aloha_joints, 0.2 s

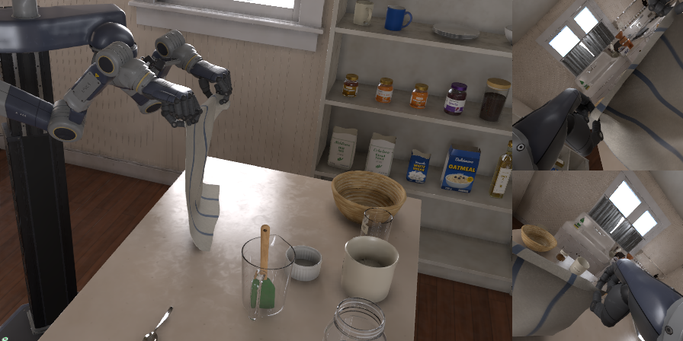R joints -75 70 31 78 -31 -75 -14, 456 281 327, 33 24 -91, 63 66 41, 0, tips 18 37 106, 19 50 107, 6 45 62, -10 43 56, -22 42 51. L joints -45 -56 131 139 71 -80 11, 262 469 284, 36 28 -89, -79 -41 -45, 0, tips 15 -39 105, 20 -50 107, 7 -45 63, -10 -43 56, -22 -42 51. Torso joints 659. Camera 1602 -218 904, -75 46 -48, 48 87 7
[-0.793, -0.975, 2.291, 2.425, 1.245, -1.403, 0.185, 0.00, 0.015, -0.039, 0.105, 0.020, -0.050, 0.107, 0.007, -0.045, 0.063, -0.010, -0.043, 0.056, -0.022, -0.042, 0.051, -1.308, 1.222, 0.546, 1.358, -0.548, -1.312, -0.251, 0.00, 0.018, 0.037, 0.106, 0.019, 0.050, 0.107, 0.006, 0.045, 0.062, -0.010, 0.043, 0.056, -0.022, 0.042, 0.051, 0.659]

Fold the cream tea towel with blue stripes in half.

[-0.879, -1.091, 2.372, 2.378, 1.227, -1.359, 0.299, 0.00, 0.021, -0.061, 0.091, 0.024, -0.029, 0.089, 0.007, -0.045, 0.063, -0.010, -0.043, 0.056, -0.021, -0.041, 0.052, -1.268, 1.241, 0.544, 1.306, -0.518, -1.240, -0.257, 0.00, 0.021, 0.060, 0.090, 0.024, 0.031, 0.091, 0.006, 0.045, 0.063, -0.010, 0.043, 0.056, -0.021, 0.041, 0.051, 0.659]
